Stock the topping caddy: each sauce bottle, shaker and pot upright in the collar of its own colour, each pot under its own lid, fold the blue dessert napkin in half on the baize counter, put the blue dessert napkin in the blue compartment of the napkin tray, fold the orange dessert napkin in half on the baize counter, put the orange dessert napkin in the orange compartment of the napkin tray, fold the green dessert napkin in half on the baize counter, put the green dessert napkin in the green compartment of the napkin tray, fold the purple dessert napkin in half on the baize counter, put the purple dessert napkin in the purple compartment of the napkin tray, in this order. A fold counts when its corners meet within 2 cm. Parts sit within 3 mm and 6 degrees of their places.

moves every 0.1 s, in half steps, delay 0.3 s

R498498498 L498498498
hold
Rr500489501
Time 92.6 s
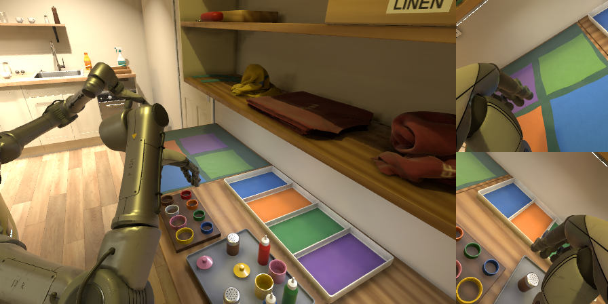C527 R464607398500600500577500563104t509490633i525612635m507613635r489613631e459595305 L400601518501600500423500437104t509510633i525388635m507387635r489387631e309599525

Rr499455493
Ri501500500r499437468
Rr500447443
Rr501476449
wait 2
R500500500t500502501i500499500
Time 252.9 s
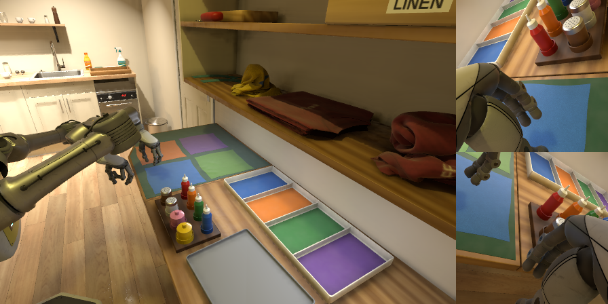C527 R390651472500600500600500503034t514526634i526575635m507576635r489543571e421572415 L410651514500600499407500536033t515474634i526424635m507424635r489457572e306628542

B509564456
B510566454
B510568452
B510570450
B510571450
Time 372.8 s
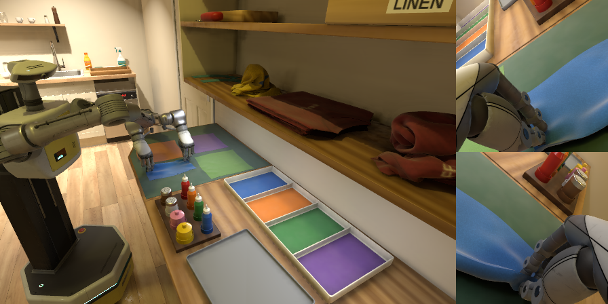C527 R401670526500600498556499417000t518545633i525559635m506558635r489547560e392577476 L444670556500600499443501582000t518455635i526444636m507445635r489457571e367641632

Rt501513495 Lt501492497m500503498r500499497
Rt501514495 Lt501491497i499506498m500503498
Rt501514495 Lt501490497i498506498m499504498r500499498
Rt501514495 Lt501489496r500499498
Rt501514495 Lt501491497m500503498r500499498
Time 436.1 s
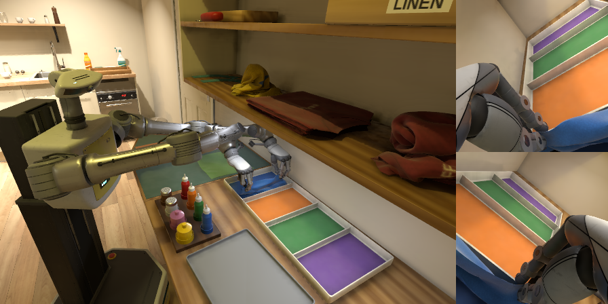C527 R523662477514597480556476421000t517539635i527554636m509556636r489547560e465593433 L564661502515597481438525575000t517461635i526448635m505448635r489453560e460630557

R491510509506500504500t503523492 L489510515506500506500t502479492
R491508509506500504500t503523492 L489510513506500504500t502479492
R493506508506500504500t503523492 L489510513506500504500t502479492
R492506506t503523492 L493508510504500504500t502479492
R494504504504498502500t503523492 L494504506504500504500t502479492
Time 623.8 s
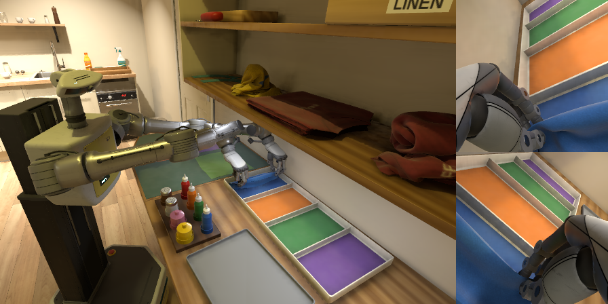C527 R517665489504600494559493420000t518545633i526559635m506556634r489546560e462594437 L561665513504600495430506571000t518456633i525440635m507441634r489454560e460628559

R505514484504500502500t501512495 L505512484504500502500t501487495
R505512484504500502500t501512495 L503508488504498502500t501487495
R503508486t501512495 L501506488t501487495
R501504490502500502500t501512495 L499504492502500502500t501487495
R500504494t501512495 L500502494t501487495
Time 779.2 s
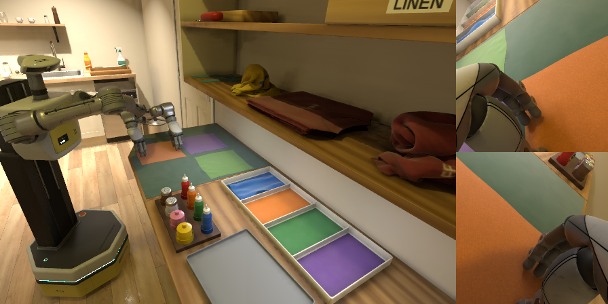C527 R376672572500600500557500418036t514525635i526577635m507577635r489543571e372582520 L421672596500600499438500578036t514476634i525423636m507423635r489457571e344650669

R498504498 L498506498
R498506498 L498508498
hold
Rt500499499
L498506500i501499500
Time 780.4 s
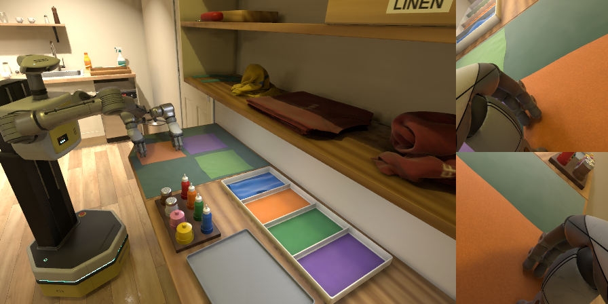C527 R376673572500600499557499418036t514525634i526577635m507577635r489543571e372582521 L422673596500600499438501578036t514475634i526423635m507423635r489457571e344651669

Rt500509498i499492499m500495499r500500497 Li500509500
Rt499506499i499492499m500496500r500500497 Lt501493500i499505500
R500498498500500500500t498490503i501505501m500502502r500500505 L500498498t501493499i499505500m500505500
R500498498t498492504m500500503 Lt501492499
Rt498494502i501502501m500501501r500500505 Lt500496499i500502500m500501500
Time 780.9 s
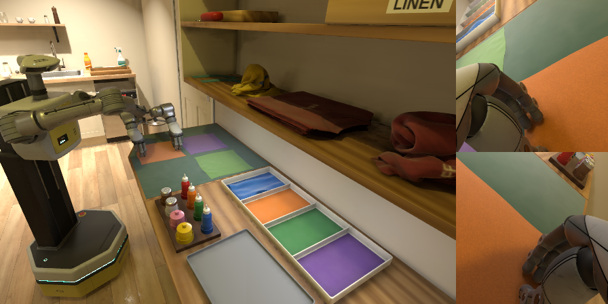C527 R376673572500600499557499418010t517542630i525570634m507568633r489543566e372583521 L421673596500600500438500578028t514474635i526430635m507429635r489457571e344650669

Rt500506499i500496500m500498499r500501499 Lt500495499i500502499m500501499r500500497
Rt501514495i499490498m500494497r500500497 Lm500502499
Rt501514496i499491498r500500497 Lt500493498i500504499m500504499r500500497
Rt499492502i500503501m500503502r500499500 Lt501488497i499506499m500506498r500500497
Rt498488504i501503502m500503503r500500503 Lt499503501i500497501m500499501r500500499
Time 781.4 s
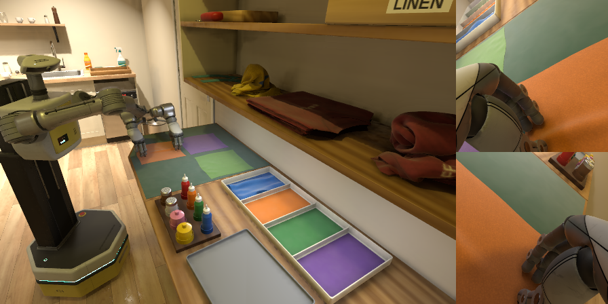C527 R377673572500600499557499418011t517541632i525569634m507566633r489544569e372582521 L422673596500600499438500578015t516465634i525434635m507433635r489456569e344650669

Rt498491504i501500502m500501503 Lt499504502i500499501m500499501r500500504
Rt500500502m500497501 Lt499503502i501501501m500502501
R498500498t501503500i500496500m500495500 L498496498t500498501
R498500498t501506500i500494500m500494500 Lt501495500i500505500m500504500
Rt501506500i500494500m500494500 Lt501495500i500505500m500504500
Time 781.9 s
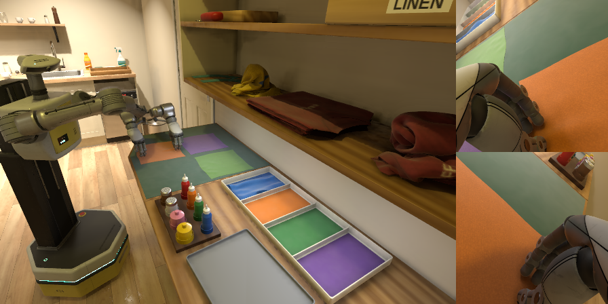C527 R377673572500600499557499418013t516536634i526567636m507565636r489544571e372582521 L422673596500600499438500578012t516464634i525436635m507436635r489457571e344650669

R500498498i500495500m500495500 L498496498t501495500i500505500m500504500
R500496498t501506500i500494500m500494500 L498494498t501496500i500505500m500504500
Rt501506500i500494500m500494500 Lt501496500i500505500m500504500
Rt501506500i500494500m500494500 Lt501496500i500505499m500504500
Rt501506499m500498499 Lt501495500i500505499m500504500
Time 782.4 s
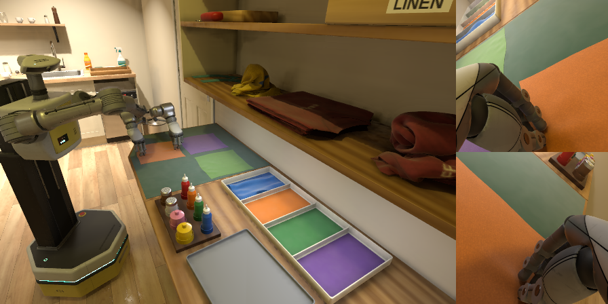C527 R377673572500600499557499418000t517542635i526559636m507557636r489544571e372582520 L422672596500600499438500578000t517457634i526443636m507443635r489456572e344650669

Rt501511496i498493498m499494497r500500499 Lt501494500m500505500
Rt502518493i497491497m499491495r500500497 Lt500497499i499500500m500501500
Rt502521492i497490496m499489495 Lt502486495i497507497m499506497r500500499
Rt502520492r500500497 Lt502479492i496512496m499509495r500500497
Rt500501500i500499500m499502500r500500497 Lt502479492
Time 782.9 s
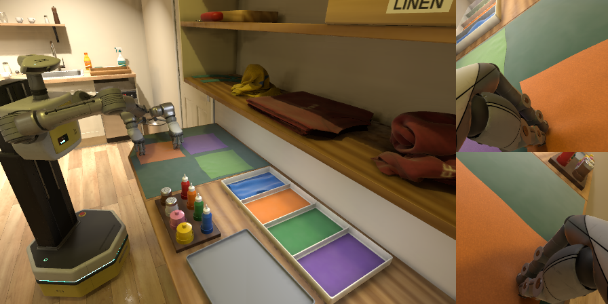C527 R377672572500600499557499418000t518546635i526554636m507552636r489544570e372582520 L422672596500600499438500578000t517455636i527445636m507446636r489456572e344650669

Rt500501499i500502500m498504500r500501497 Lt502480492r500500497
Rm499503500r500500501 Lt502481493r500500497
Rr500500503 Lt502481493r500500497
Rt501506498i499500499m500499499r500499504 Lt502481493r500500497
Rt501508498i499499500m500498499r500500502 Lt502481493r500499497
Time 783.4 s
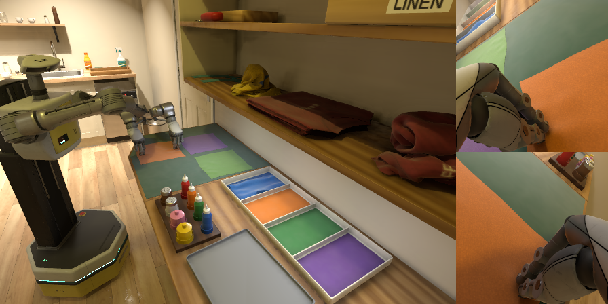C527 R377672572500600499557499418000t517544635i526553635m507554635r489544566e372582520 L422672596500600499438500578000t518453635i528446636m507448635r489456568e344650669

Rt501510497i499498499m500497498r500500499 Lt502481493r500499497
Rt501510497r500501498 Lt502481493r500499497
Rt501507498i499497499m500499499 Lt502481493r500499497
Rt501509497i499496498m499498499r500500499 Lt502481492
Rt501509497m499497499r500500498 Lt502481492r500499499
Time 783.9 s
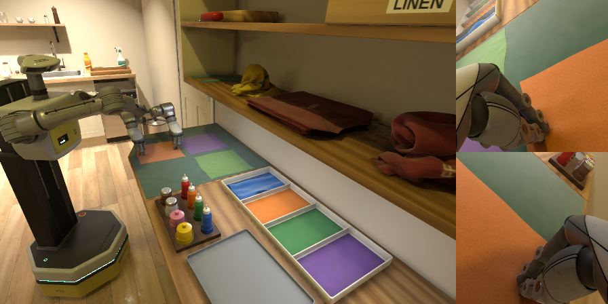C527 R377672572500600499557499418000t518545635i525555636m507553635r489544568e372582520 L422672596500600499438500578000t518452635i528446636m507448635r489455563e344650669

Rt501509497 Lt502481492r500499499
Rt501511496i499494498m500496498r500501498 Lt502481493
Rt501511496i498494498r500501498 Lt502481493
Rt501510497i498494498 Lt502481493
Rt501509497 Lt502481493
Rt501509497i499495498m499497499 Lt502481493
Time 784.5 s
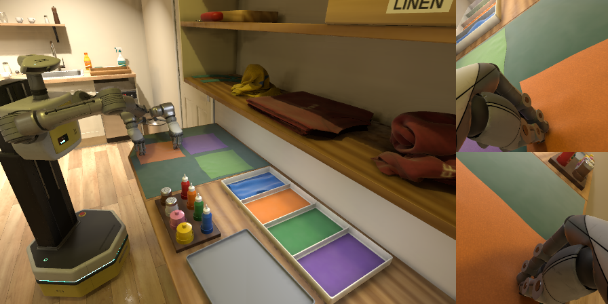C527 R377672572500600499557499418000t518547634i526556636m507553635r489545565e372582520 L422672596500600499438500578000t518452635i528446636m507448635r489454560e344650669

Rt501507497m499498499 Lt502481492
Rt501507497r500499501 Lt502481492
Rt501509497m500497498 Lt502481492
Rt501514495i498493497m500495497r500500499 Lt502481493
Rt501515495i497492497r500501498 Lt502481493
Rt501512496i498493498m500496498 Lt502481493
Rt501510497i498494498 Lt502481493
Rt500506498i498495498m500498499 Lt502481492
Rt500504499i498496499m500499500r500499502 Lt502481492
Rt500505498r500499503 Lt502481492
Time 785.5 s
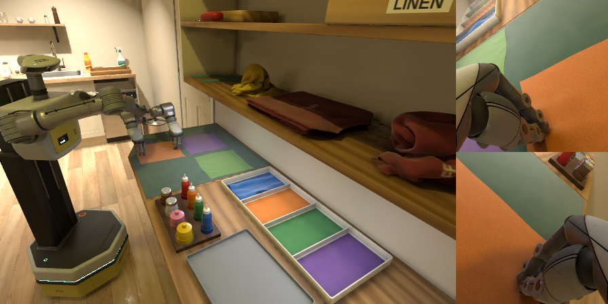C527 R377672572500600499557499418000t518548634i526556636m507553634r489545563e372582520 L422672596500600499438500578000t518452635i528446636m507448635r489454560e344650669

Rt500504498r500499503 Lt502481493
Rt500501499i500498499m500501500r500499503 Lt502481493
Rt500504499i500497499m500500499r500499503 Lt502481493
Rt501509498i499496498m500498499r500500502 Lt502481493
Rt501511497i499496498m499497499r500501499 Lt502481493
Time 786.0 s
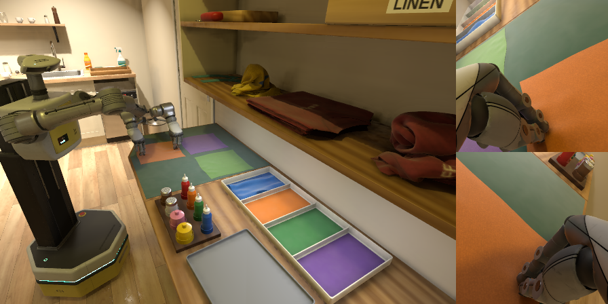C527 R377672572500600499557499418000t518545634i525555636m507553635r489544567e372582520 L422672596500600499438500578000t518452635i528446636m507448635r489454560e344650669

Rt501506498i499498499m500499500 Lt502481492
Rt500501500i500501500m500502501r499500500 Lt502481492
Rr500499502 Lt502481492
Rt500503499i500500499m500501500r500499503 Lt502482493
Rt501502499i500501500 Lt502482493
Rr500500502 Lt502481493
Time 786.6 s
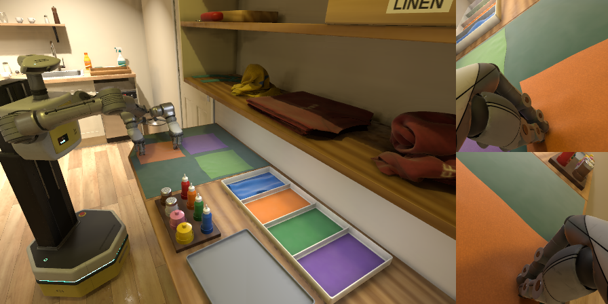C527 R377672572500600499557499418000t517544636i525554635m507554635r489544568e372582520 L422672596500600499438500578000t518452635i528446636m507448635r489454560e344650669

Rt501507498i500500499m500499500r500500501 Lt502481493
Rt501509497i500499499m500498499r500500499 Lt502481493
Rt501509497 Lt502481493
Rt501506498i500500499m500499499 Lt502481492
Rt501507498i499499499 Lt502481492
Rt501508497m500498499r500501499 Lt502481492
Rt501510497i499498499r500501498 Lt502482493
Rt501510497r500501498 Lt502482493
Rt501511497i499497499m499497499r500500497 Lt502482493
Rt501509497i500498499m499498499r500500498 Lt502481493
Rt501507498i500499499m500499500r500500499 Lt502481493
Rt501506498i500499499r500500501 Lt502481493
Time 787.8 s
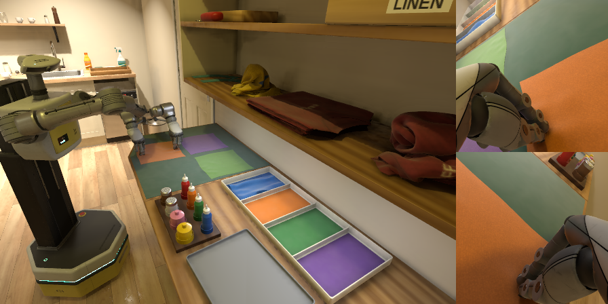C527 R377672572500600499557499418000t517545635i525553635m507553634r489544566e372582520 L422672596500600499438500578000t518452635i528446636m507448635r489454560e344650669

Rt501506498r500500502 Lt502481493
Rt501505499i500500499m500501500r500499503 Lt502481493
Rm499500500 Lt502481492
Lt502481492
Rt501504499i500501500m500501500r500500501 Lt502482492
Rt500502499i500502500r500500502 Lt502482493
Rt501503499 Lt502482493
Rt501507498i500500499m500498500 Lt502481493
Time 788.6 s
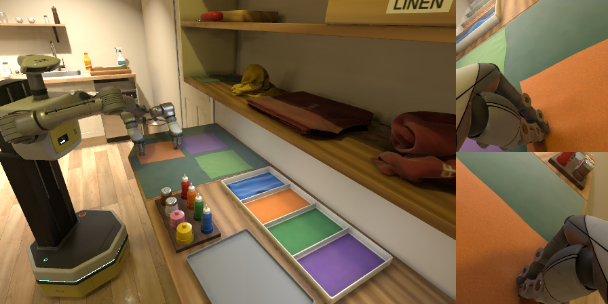C527 R377672572500600499557499418000t517544635i525553635m506554635r489543569e372582520 L422672596500600499438500578000t518452635i528446636m507448635r489454560e344650669

Rt501510497i500498499m500497499r500500499 Lt502481493
Rt501508497i500499499r500500498 Lt502481493
Rt501504499i500501500m500501500 Lt502481493
Rt500503499m500501500r500501500 Lt502481493
Rt501507498i499500499m500499499r500500501 Lt502481493
Rm500498499r500500501 Lt502481493
Rt501510497i499498499m500497499r500500499 Lt502481492
Rt501509497i500498499r500500498 Lt502481492
Rt501508497i500499499m500499499 Lt502481492
Rt501507498m500499500r500500499 Lt502482493
Rt501509497 Lt502482493
Rt501511497i499498499m499497499r500501499 Lt502482493
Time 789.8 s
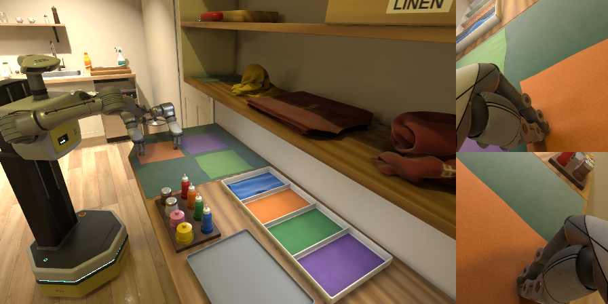C527 R377672572500600499557499418000t517544635i525553635m507553635r489544568e372582520 L422672596500600499438500578000t518452635i528446636m507448635r489454560e344650669

Rt501508497i500499499m500499499 Lt502482493
Rt501508498m500499499 Lt502482493
Rt501507498r500499501 Lt502482493
Rt501508497 Lt502482493
Rt501505499i500501500m500500501 Lt502482493
Rt501506498m499500500r500500501 Lt502482493
Rt501508498i499499499m500499499 Lt502482493
Rt501504499i500501500m500501500r500500501 Lt502482493
Rt501508498i500499500m500499500 Lt502482493
Rt501507498 Lt502482493
Ri500499499 Lt502482493
Rt500503499i499499499m500500499 Lt502482493
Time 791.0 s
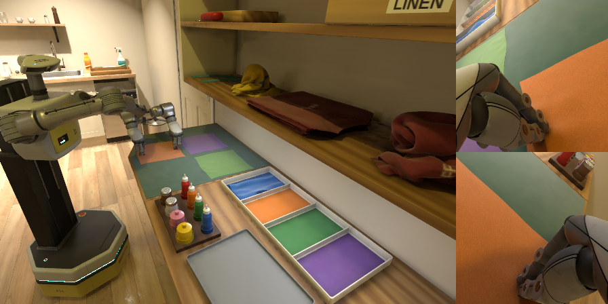C527 R377672572500600499557499418000t517544635i525553635m507554635r489544569e372582520 L422672596500600499438500578000t518452635i528446636m507448635r489454560e344650669

Rr500500501 Lt502482493
Lt502482493
Rt501509497i500499499m500498499 Lt502482493
Rt501510497i500498499r500500499 Lt502482493
Rt501509497r500500498 Lt502482493
Rt501507498i499499499m500499500 Lt502482493
Rt501506498i499500499 Lt502482493
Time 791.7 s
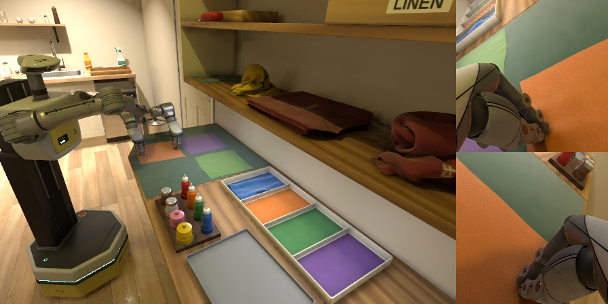C527 R377672572500600499557499418000t517544635i526553635m507553634r489544569e372582520 L422672596500600499438500578000t518452635i528446636m507448635r489454560e344650669

Lt502482493
Rt501507498 Lt502482493
Rt501509497i500499499 Lt502482493
Rt501509497m500498499 Lt502482493
Rt501508497 Lt502482493
Rt501509497r500501499 Lt502482493
Rt501510497i499498499 Lt502482493
Rt501511497i499497499m499498499r500501498 Lt502482493
Rt501511497r500500498 Lt502482493
Rt501508497i500499499m500499499 Lt502482493
Rt501506498m500499500r500500501 Lt502482493
Rt501507498r500500502 Lt502482493
Rt501510497i499498499m500498499r500500501 Lt502482493
Rt501507498i499499499m500499499 Lt502482493
Rt501505499i500500499m500501500r500499501 Lt502482493
Rt501507498m500499500 Lt502482493
Rm500499500 Lt502482493
Rt501505498m501500500r500500501 Lt502482493
Rt500503499i500501500m500501500r500500502 Lt502482493
Rt501504499 Lt502482493
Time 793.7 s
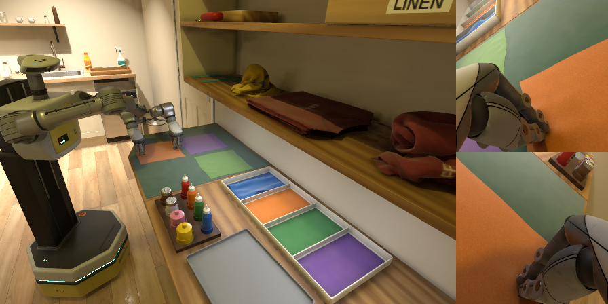C527 R377672572500600499557499418000t517544635i526553635m507554635r489544568e372582520 L422672596500600499438500578000t518452635i528446636m507448635r489454560e344650669

Rt501507498i499499500m500499500 Lt502482493
Rt501509497m500498499r500500499 Lt502482493
Rt501508497 Lt502482493
Rt501507498 Lt502482493
R498496500t501509497i499496498m500498499r500500499 Lt502482493
R498492500500502500500t501510497i499495498m500497499r500501498 L500494500t502482493
R496486502t501509497i499496498r500501498 L500492500500502500500t502482493
R496484506502504500500t501510497i499495498r500501497 L500490500500504500500t502482493
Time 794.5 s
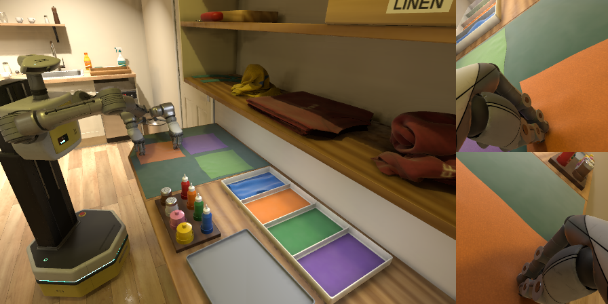C527 R377672572500600499557499418000t518545635i525555636m507554635r489543569e372582520 L422672596500600499438500578000t518452635i528446636m507448635r489454560e344650669

R495488510502506500500t501508497i499496498 L500490500502504500500t502482493
R495496510t501508497i499495498 L500494500t502482493
R494500506500502500500t501508498m499498499 L500498500500502500500t502482493
Rt501511496i498494498m499496498 Lt500502500i498499500m499498500r500501504
Rt501510496r500500499 L498498498r500502507
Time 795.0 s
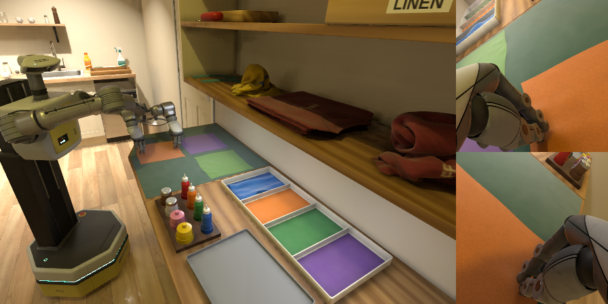C527 R376670574500600500554500416000t518546634i526555636m507554635r489545565e371581522 L422671596500600500440500580000t518452635i528446636m507448635r489454560e345648669

R498498498500500500500t501507498i498496499m500498499 Lr500502508
Rt501509497i498495498m500497498r501500500 Lt500497499i499502499r500501506
Rt501510497i498494498r500501500 Lt501494498i499504499m500502499
Rt501507498i499496498m500498499r500500501 Lt501493498r500500501
Rt501508497i499495498 Lt501494498r500500499
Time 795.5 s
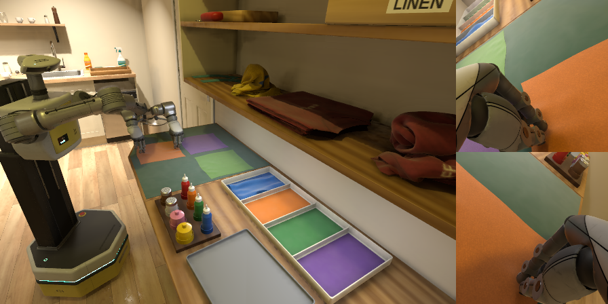C527 R376670575500600500554500416000t518546634i526556636m507553635r489545564e371581522 L422671596499600500440500580000t518455635i526444636m506446635r489456568e345649669

Rt501507497 Lt500496498i499503498m500501499
Rt500505498i499497499m500499499r500500501 Lt500498499i499501499m500499500
R500500498t499495500i500505501m500508501r500499503 Lt499506500i501493501m500491501r500500501
R500500496t497482501i501514501m501519501r500499505 L500500498t497518501i501484501m500485501r500501502
R498502496t497482500i501520500m501523502r500499505 Lt496522500i501482500m500481500r500501503
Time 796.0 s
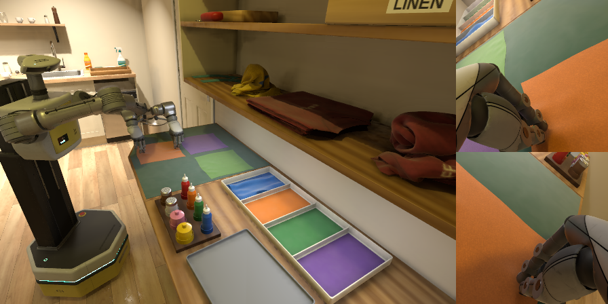C527 R376670575500600500554500416000t518547634i526556636m507554635r489545565e371581522 L422671596499600500440500580000t518454634i526444636m507446635r489456568e345649669

Rt497481500i499516500m499517500 L498502498t497518500i499488499m500483500
R498502498i499511499 Lt499509499i499491499
R498504498 L496502498
R498504498m500501500
R498502498 L498500498
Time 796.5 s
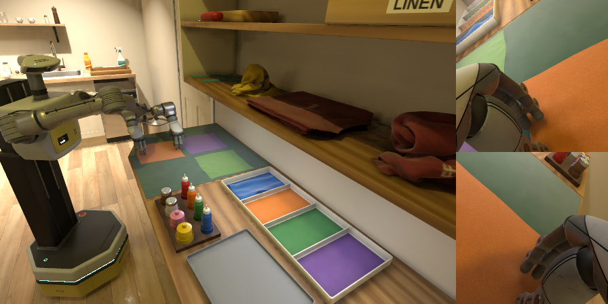C527 R376671575500600500554500416034t515526635i526576636m507577636r489544571e371582522 L422672596499600500440500580034t514475635i526426636m507424635r489457571e345649669

R498502498
L498500498
R498500498
R498500498
hold
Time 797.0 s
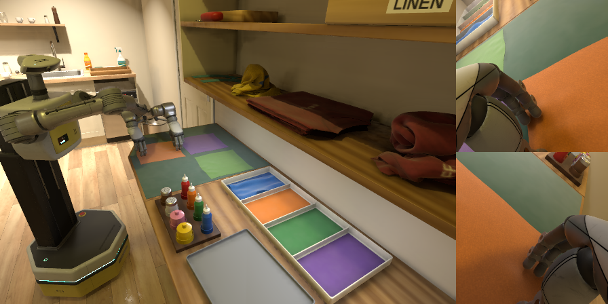C527 R376672575500600500554500416040t514522634i526579636m507579636r489544571e371583522 L422672596499600500440500580039t514477634i526422636m507422636r489457571e345649669

hold
hold
L498500498
R498500498 L498502498
R498504498 L498504498
R498506498 L498506498
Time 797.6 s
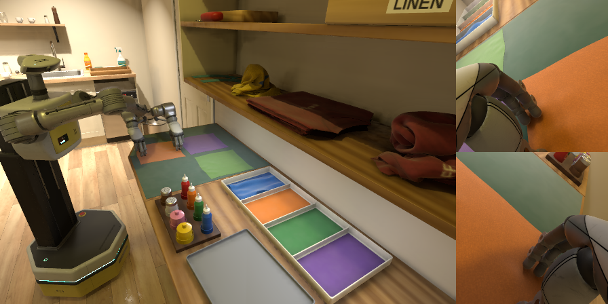C527 R376672575500600500554500416040t514522634i526579636m507579636r489544571e371583522 L422672596499600500440500580039t514477634i526422636m507422636r489457571e344649669

R498504498 L498508500
R498506498 L498508500
Li499499500
R498504498 Lm500499500
Rt500501499
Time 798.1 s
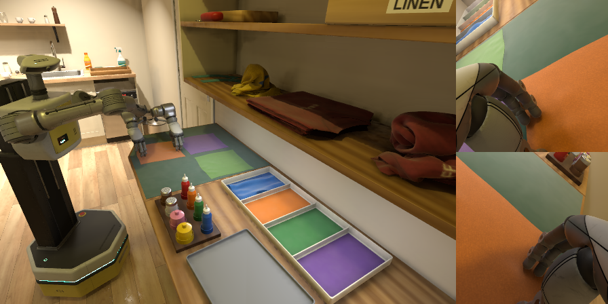C527 R376673575500600500554500416040t514522634i526579635m507579635r489544571e371583523 L422673596500600499440501580039t514477634i526422635m507422635r489457571e344650669

hold
Ri499500500 L498506500i500498500
hold
R498504498500500502500t500499501 Lm501499501
Li500499501
hold
Rt500501500i500497500m500498500 Lt500498500i500501500m500502500
Rt501505500i500494500m500494500 Lt501494500i500504500m500505500
Rt501508500i500491500m500491500 Lt501491500i500508500m500509500
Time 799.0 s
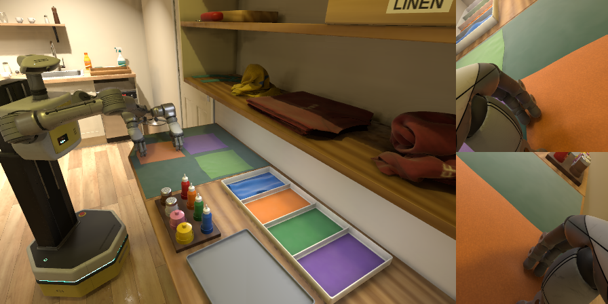C527 R376673575500600499554500416039t514524634i525579635m507579635r489544571e371583523 L422673596500600499440501580039t514477634i526422635m507422635r489457571e344650669

Rt502511500i500488500m500489500 Lt502489500i500511500m500511500
Rt501510498i499493499m500496499r500500499 Lt500496499i500503499m500502499
Rt502523493i498485496m500490496r500500497 Lt501484495i499511497m499507497r500499498
Rt504533486i497478493m499485493 Lt503472489i498517495m499513494r500500497
Rt499492502i501500500m500502501r500500501 Lt503469488i497520495m499516494r500500497
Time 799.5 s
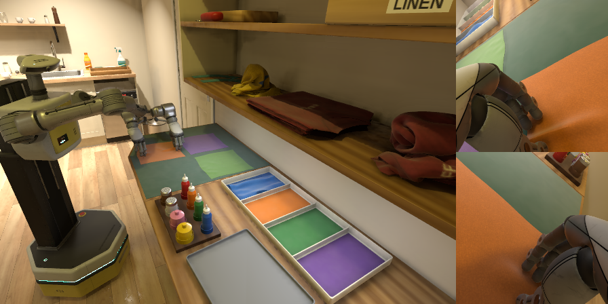C527 R376673574500600499553499415020t516534634i526573636m507568635r489544571e371583523 L422673596500600499440501580022t516467634i526427636m507432635r489457571e344650669

R500496498500500500500t497484505i501506502m500505504 L498496498500500500500t501481491i498513496m500510496r500500497
Rt498498501i500499500m500500501r500500501 Lt500484493i498512496m500507497r500500497
Rt502520492i499490497m500489496r500500497 L500498498t501484492i498514495m500508497r500500497
Rt503531486i498484495m499485493 Lt501483492m499509497r500500497
Rt502523489r500500497 Lt501482491i498515495m499510496r500499497
